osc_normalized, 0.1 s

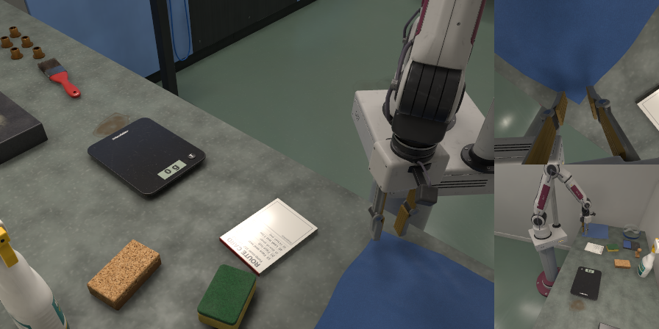R 198 359 903, 0 0 -100, 99 16 0, 36. Camera 466 876 1523, -3 -75 -67, -100 5 -1

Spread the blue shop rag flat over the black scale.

[0.000, 0.002, -0.047, 0.000, 0.000, 0.000, 0.50]
